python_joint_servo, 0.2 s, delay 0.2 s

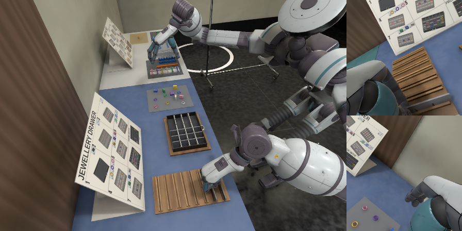R joints 113 52 -44 111 -115 102 -136, 746 -274 234, 0 0 -100, 100 0 0, 119, tips 21 -14 152, 30 130 154, 6 130 155. L joints 90 66 -43 112 57 -80 42, 755 390 34, 0 0 -100, -100 -8 0, 0, tips 21 -48 153, 24 -68 155, 9 -54 93. Torso joints 281. Base. Camera 966 719 742, -17 -71 -68, -96 28 -5
right.servo_j([1.980, 0.908, -0.762, 1.934, -2.016, 1.789, -2.376])
right.gripper.move(0.119)
right.move_thumb(0.021, -0.014, 0.152)
right.move_index(0.030, 0.130, 0.154)
right.move_middle(0.006, 0.130, 0.155)
left.servo_j([1.572, 1.160, -0.747, 1.962, 0.999, -1.394, 0.735])
left.gripper.move(0.000)
left.move_thumb(0.021, -0.048, 0.153)
left.move_index(0.024, -0.068, 0.155)
left.move_middle(0.009, -0.054, 0.093)
torso.move(0.281)
base.move(0.000, 0.000, 0.000)

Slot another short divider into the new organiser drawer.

right.move_thumb(0.021, -0.013, 0.152)
left.servo_j([1.651, 1.123, -0.746, 1.962, 1.088, -1.411, 0.610])
left.move_thumb(0.022, -0.059, 0.149)
left.move_index(0.027, -0.058, 0.151)
left.move_middle(0.009, -0.054, 0.086)
